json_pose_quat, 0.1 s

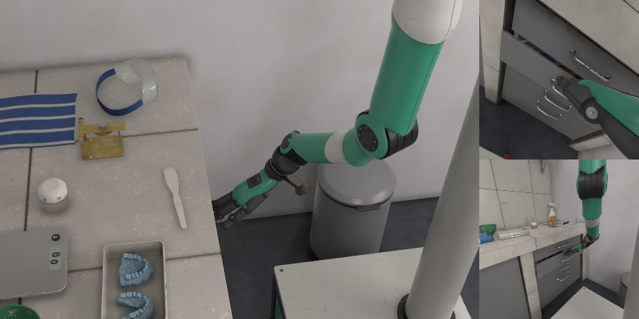R 325 -241 502, 0 0 -100, 100 -1 0, 35, tips 73 128 92, 38 177 120, 6 190 125. Camera 559 951 1927, -12 -70 -70, -99 16 1
{"arm": {"position": [0.325, -0.241, 0.502], "rotation": [0.000, 0.709, 0.705, -0.001], "gripper": 0.035, "thumb": [0.073, 0.128, 0.092], "index": [0.038, 0.177, 0.120], "middle": [0.006, 0.190, 0.125]}}

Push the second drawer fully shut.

{"arm": {"position": [0.332, -0.241, 0.502], "rotation": [0.003, 0.706, 0.708, 0.000], "gripper": 0.037, "middle": [0.008, 0.193, 0.121]}}
